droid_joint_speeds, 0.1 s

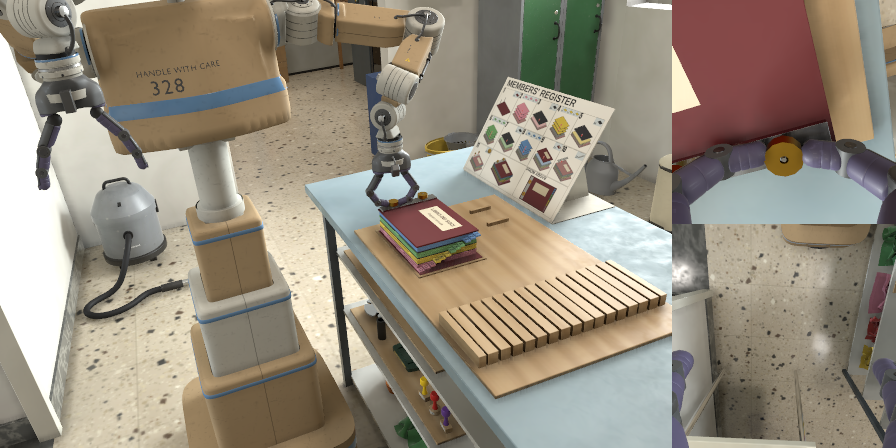R joints 126 7 -125 61 -85 45 44, 471 -217 395, 0 0 -100, 0 100 0, 126, tips 0 -74 146, 0 74 147. L joints 65 70 -95 120 -68 -22 -149, 249 394 80, 1 0 -100, -26 -96 0, 20, tips 0 19 130, 0 -18 131. Torso joints 651. Base. Camera 1374 -109 679, -85 26 -46, 34 93 -10

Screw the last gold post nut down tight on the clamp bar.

[-0.01, -0.01, -0.01, -0.02, 0.00, 0.01, -0.01, 0.00, 0.000, 0.000, 0.000, 0.000, 0.000, 0.000, 0.05, 0.04, 0.03, 0.09, -0.08, 0.03, 0.06, 0.78, 0.000, 0.025, 0.011, 0.000, -0.018, 0.002, 0.000, 0.000, 0.000, 0.00]
